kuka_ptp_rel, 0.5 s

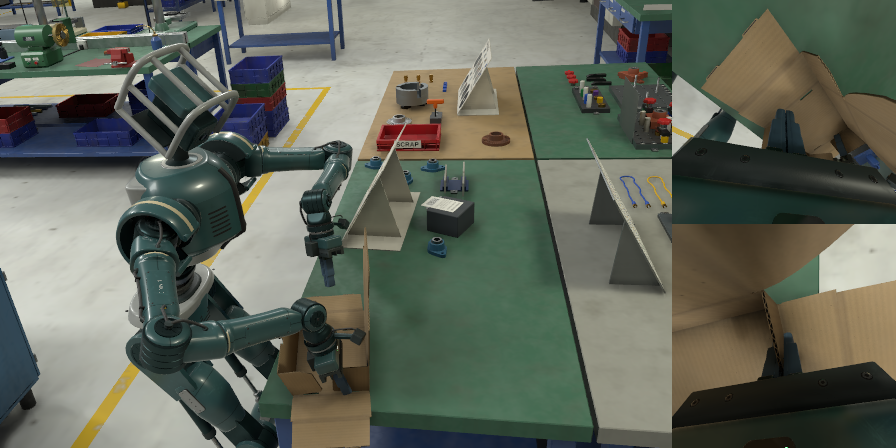R joints 68 64 -88 112 -117 64 -139, 460 -278 17, 30 6 -95, 20 -98 0, 2. L joints 81 30 -89 122 -107 75 -39, 366 8 104, 15 -28 -95, 72 -63 30, 0. Torso joints 365. Base. Camera 748 -1329 986, -23 86 -46, 97 21 -8

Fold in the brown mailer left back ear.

R: GRIP(0.0)
L: PTP_REL {A1 -8.67, A2 15.78, A3 2.80, A4 -3.26, A5 1.64, A6 -18.62, A7 -16.08}
L: GRIP(5.1)
